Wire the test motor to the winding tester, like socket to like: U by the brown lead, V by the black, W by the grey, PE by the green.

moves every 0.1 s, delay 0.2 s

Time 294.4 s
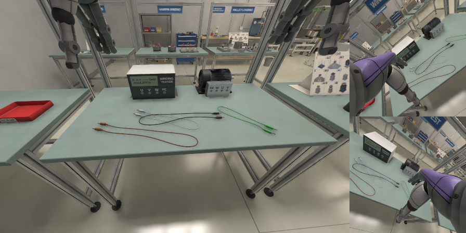C539 R554507311500600500505500600096t515488623i521606624m504606625r487607622e600475229 L463512311500600500495500400096t515512623i521394624m504394625r487393622e397498269

hold
R500497500 L500497500e501502504
R500490499e498489496 L500490499e504502511
R500482498501500500500e497480494 L500482499501500500500e506498514
R500475498e496475493 L500475499e508492513
R500473499e495475495 L500474499e509489511
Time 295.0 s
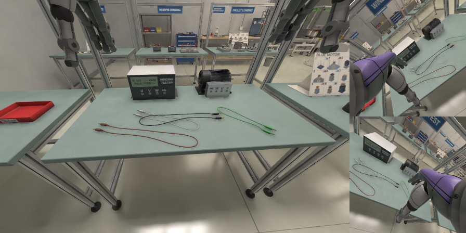C539 R554506311500600500505500600096t515488623i521606624m504606625r487607622e600476229 L463511311500600500495500400096t515512623i521394624m504394625r487393622e398501272

R500475500e495476496 L500476499e508488508
R500480500e497477496 L500479499e506487505
R500481500e498477497 L500481500e505487504
R500479500e498475497 L500480500e505486503
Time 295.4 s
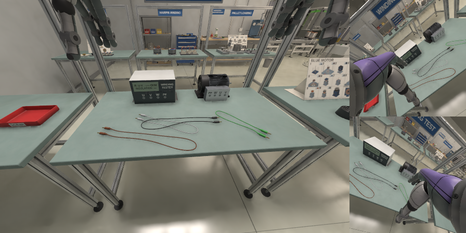C539 R554504314500600501505499600096t515488623i521606624m504606625r487607622e598475230 L463509314500600501495501400096t515512623i521394624m504394625r487393622e402506279

R500484501e498476497 L500484501e503487501
R500491502e498478498 L501491503e500489498
R500500503499500500500 L500500503499500500500
hold
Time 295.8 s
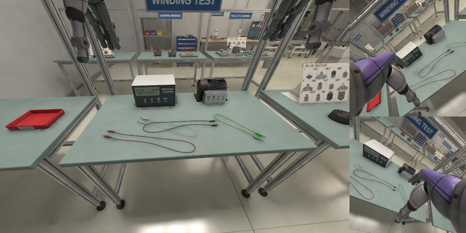C539 R555507318500600501505499600096t515488623i521606624m504606625r487607622e597475233 L464512318500600501495501400096t515512623i521394624m504394625r487393622e404511284

hold
R500497499
hold
hold
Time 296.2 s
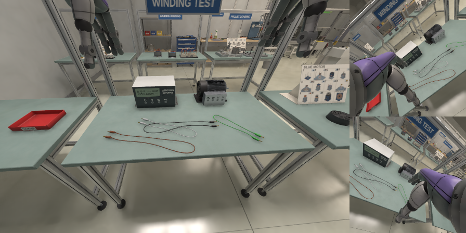C539 R555509319500600500505500600096t515488623i521606624m504606625r487607622e597473234 L464514320500600500495500400096t515512623i521394624m504394625r487393622e404512285

Lr500503501
Li501500500m501500500r500525500
Li502500500m502500500r501555484
Lr502559458
L500500500i502500500r502539446
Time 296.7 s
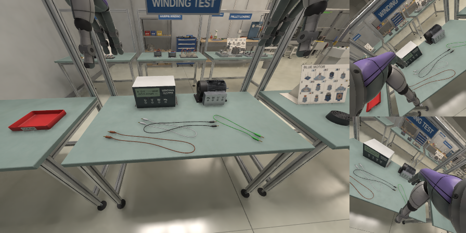C539 R555509319500600500505500600096t515488623i521606624m504606625r487607622e597473234 L464514320500600500495500400096t515512623i522394624m504394625r487409623e404512285

Lr502512463
Lr501502483
Lr500500495
L498502501500499500500t500497501i500506501m500503500
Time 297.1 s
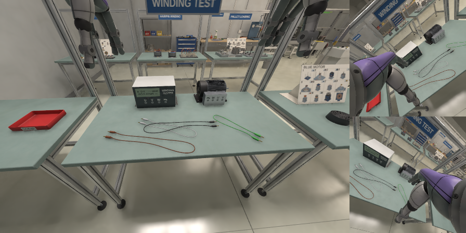C539 R555509319500600500505500600096t515488623i521606624m504606625r487607622e597473234 L464514320500600500495500400096t515512623i524395624m506394625r490459570e404512285

L490509507500495500500t500491501i500512501m500509500r500500499e490500491
L480517513500490500500t500488501i500514501m500512500e481499482
L471523518500483500500t500489500i500512500m500512500e479499479
L467528521500479500500t500489500i500511500m500512500e483499481
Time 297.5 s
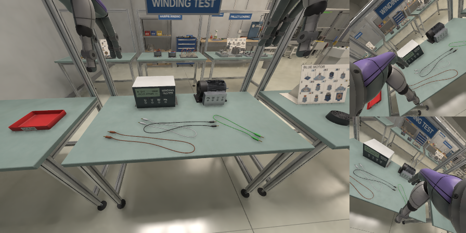C539 R555509320500600500505500600096t515488623i521606624m504606625r487607622e596474234 L461517322500600500500500400090t515506624i524404626m506400625r490459566e402512283

L466529522500476499500t500487500i500511500m500512500e485502484
L467528521501474499500t500486500i500511500m500512500e490506491
L468527521501473500500t500488500i500512500m500512500e496503496
L469527520501472500500t500489500i500512500m500512500e499503500
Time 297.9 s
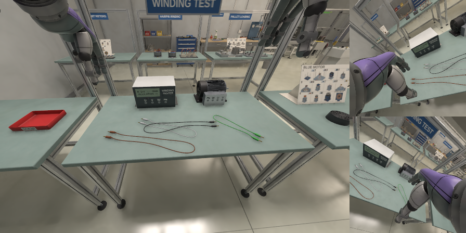C539 R555509320500600500505500600096t515488623i521606624m504606625r487607622e597474234 L446529331501600500533499406060t515492624i524418626m506415625r490460566e394512275

L470526519501472500500t500491500i500511500m500512500e502500502
L470526519500470500500t500491500i500506500m500507500e504500505
L471526519500470500500t500496500i500503500m500505500e506500507
L471526518501470500500t500497500m500503500e508497508
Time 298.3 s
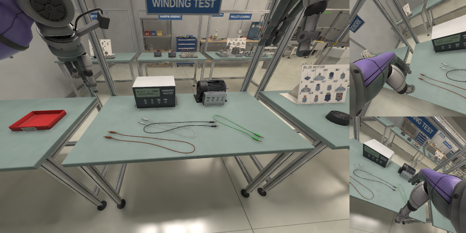C539 R555509320500600500505500600096t515488623i521606624m504606625r487607622e597473234 L433541340502600501569499428032t515478624i524432626m506430625r490460566e393513274

L471526515501470501500t500501500i500501500m500501500e509495508
L471527512501469501500t500493499i499504499m500503499r500500499e510496509
L472529508501470500500t500497500i500501500m501501500r500501500e510499510
L471530505501470500500t500495499i500502499m500503499r500500499e509500509
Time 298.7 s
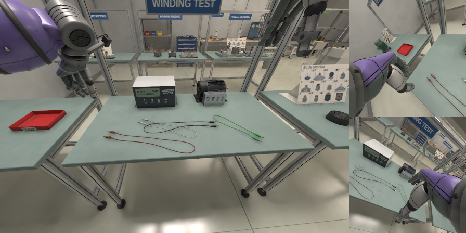C539 R555509320500600500505500600096t515488623i521606624m504606625r487607622e597474234 L420553347501600502594500467027t515475624i524434626m506433625r490460566e396513278

L470530501501470501500t500501500i500498500m500500501r500500501e507506510
L472530497501471501500e504513508
L473533493501471500500e502516508
L473533490501471500500
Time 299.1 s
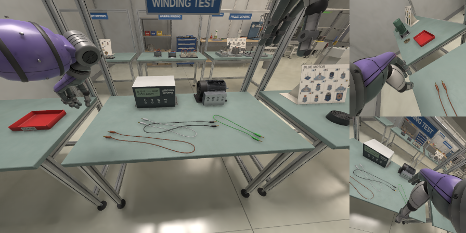C539 R555509319500600500505500600096t515488623i521606624m504606625r487607622e597474234 L407566349500600503599500513021t515471624i523436625m506435625r490460566e400513282

L473534487500472500500r500500499
L473535486500472501500m500500499
L473535485500474501500
L472536484500475500500
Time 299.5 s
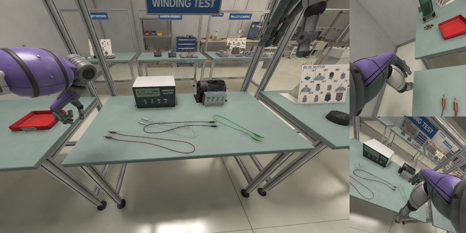C539 R555509320500600500505500600096t515488623i521606624m504606625r487607622e597473234 L395581344499600503584500554023t515472624i523434625m506434626r490460566e400521284

L472535485501478500500
L475532487501482501500e499515500
L479527489500486501500
L485518493500491500500
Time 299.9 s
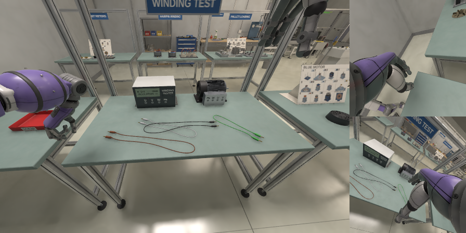C539 R555509320500600500505500600096t515488623i521606624m504606625r487607622e597473234 L382597337497600503559500581023t515472624i523434625m506434625r490460566e399530284

L492510496
hold
hold
hold
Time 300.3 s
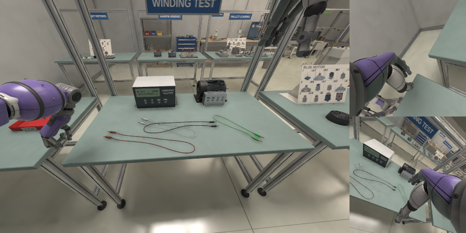C539 R555509320500600500505500600096t515488623i521606624m504606625r487607622e597473234 L377604334496600502549500587023t515472624i523434625m506434625r490460566e399535285

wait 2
B502498501
B505494503
B509490506
B512486508
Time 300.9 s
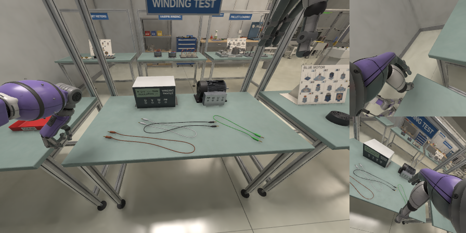C539 R555509320500600500505500600096t515488623i521606624m504606625r487607622e597474234 L377604335496600503550500587023t515472624i523434625m506434625r490460566e399535285

B515483510
L501500500 B518480512
B521477514
B524474515
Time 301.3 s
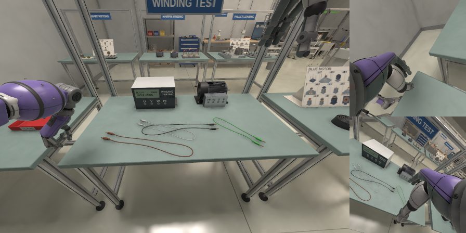C539 R555509320500600500505500600096t515488623i521606624m504606625r487607622e596473233 L377604335496600503550500587023t515472624i523434625m506434625r490460566e398535284

B526472516
B528469518
B530467519
B531465520
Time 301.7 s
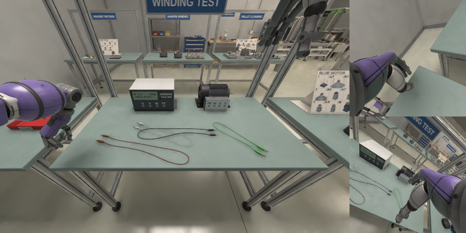C539 R555509320500600500505500600096t515488623i521606624m504606625r487607622e595473232 L377604334496600503550500587023t515472624i523434625m506434625r490460566e398535284

B532464521
B534463522
B534464522
B534463522
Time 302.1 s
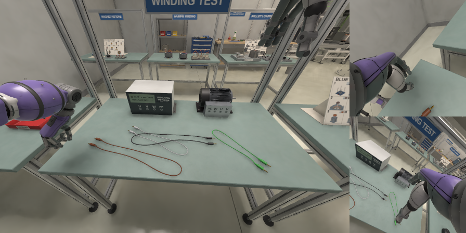C539 R555509320500600500505500600096t515488623i521606624m504606625r487607622e595473232 L377604334496600503550500587023t515472624i523434625m506434625r490460566e397535284

B534463522
B532464521
B532465521
B531466520
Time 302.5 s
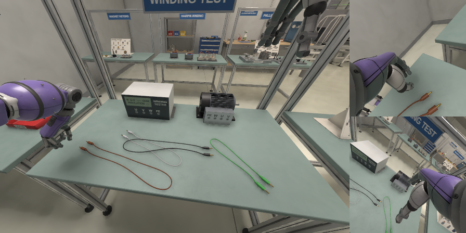C539 R555509320500600500505500600096t515488623i521606624m504606625r487607622e594473231 L377604334496600502550500587023t515472624i523434625m506434625r490460566e397535284

B529468518
B527471517
B525473516
B522476514
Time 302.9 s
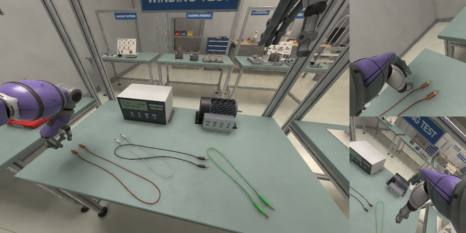C539 R555509320500600500505500600096t515488623i521606624m504606625r487607622e595473232 L377604334496600502550500587023t515472624i523434625m506434625r490460566e397535284

B519478513
B516481511
B514485509
B511488507
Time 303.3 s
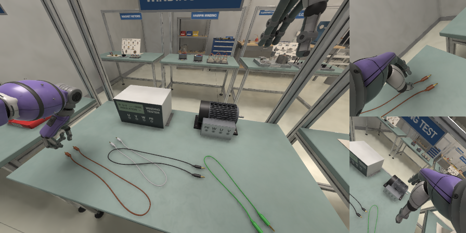C539 R555509320500600500505500600096t515488623i521606624m504606625r487607622e595473232 L377604334496600502550500587023t515472624i523434625m506434625r490460566e398535284

B507492505
B503496502
hold
hold
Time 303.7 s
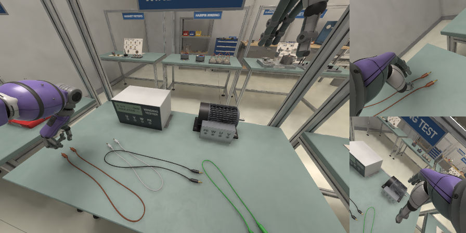C539 R555509320500600500505500600096t515488623i521606624m504606625r487607622e596473233 L377604334496600502550500587023t515472624i523434625m506434625r490460566e398535284

hold
hold
hold
hold
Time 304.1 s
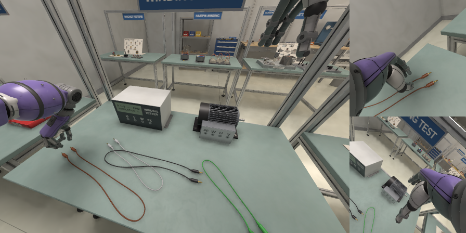C539 R555509320500600500505500600096t515488623i521606624m504606625r487607622e597473234 L377604334496600502550500587023t515472624i523434625m506434625r490460566e399535285

hold
hold
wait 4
L496508504
L492517508
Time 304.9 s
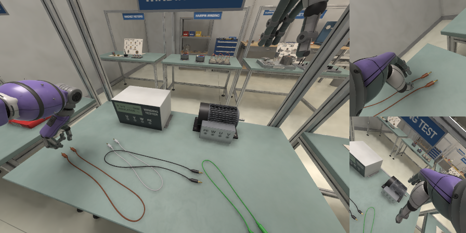C539 R555509320500600500505500600096t515488623i521606624m504606625r487607622e597473234 L377604334496600502550500587023t515472624i523434625m506434625r490460566e399535285

L490522511500499501500
L490523512
L492522509
L495518505
